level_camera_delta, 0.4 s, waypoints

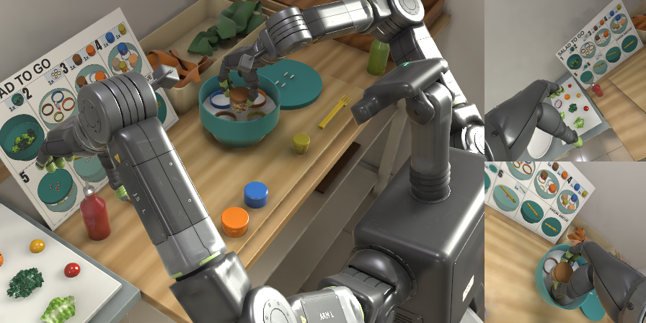R 12 793 978, 1 100 -1, -76 1 65, 40, tips 15 18 124, 24 73 126, 6 74 125, -10 42 56, -22 42 51. L -207 629 585, 0 100 0, 80 0 -60, 96, tips 15 12 123, 21 -106 124, 4 -106 125, -13 -107 122, -28 -104 102. Base. Camera 962, 2 71 70, 100 -2 0

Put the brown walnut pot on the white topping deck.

R467537518500498501485t501515498i498493499m500492498r500500500l501500500 L500500500500500500500 B500500500
